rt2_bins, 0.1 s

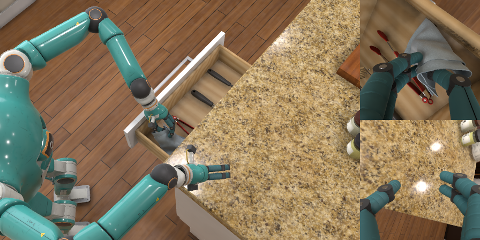R 709 -172 368, 66 25 -71, 76 -24 61, 59, tips 0 -39 145, 12 37 147, -12 38 146. L 575 84 108, 37 -39 -85, -89 10 -44, 0, tips 0 9 146, 12 -4 147, -12 -4 148. Camera 581 -570 1591, 3 43 -90, 100 -8 -1

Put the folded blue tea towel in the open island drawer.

0 128 128 128 128 128 128 134 128 128 128 128 128 128 128 128 128 124 129 123 131 130 128 255 128 128 128 128 128 128 128 128 128
